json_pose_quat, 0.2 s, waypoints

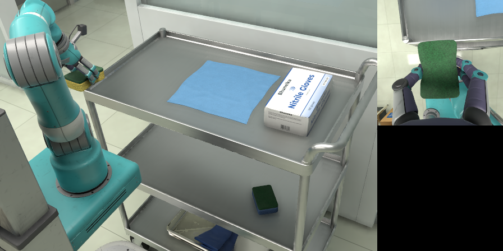R 235 101 1001, 41 0 -91, -1 -100 -1, 48, tips 0 -33 123, 10 30 124, -10 30 124. Camera -414 -735 1604, 62 48 -63, 55 -83 -10
{"arm": {"position": [0.235, 0.101, 1.001], "rotation": [0.002, -0.978, 0.004, -0.208], "gripper": 0.048, "thumb": [0.000, -0.033, 0.123], "index": [0.010, 0.030, 0.124], "middle": [-0.010, 0.030, 0.124]}}

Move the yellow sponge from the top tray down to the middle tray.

{"arm": {"position": [0.236, 0.101, 1.001], "rotation": [0.004, -0.979, 0.004, -0.206], "gripper": 0.033, "thumb": [0.000, -0.029, 0.122], "index": [0.010, 0.027, 0.123], "middle": [-0.010, 0.026, 0.123]}}
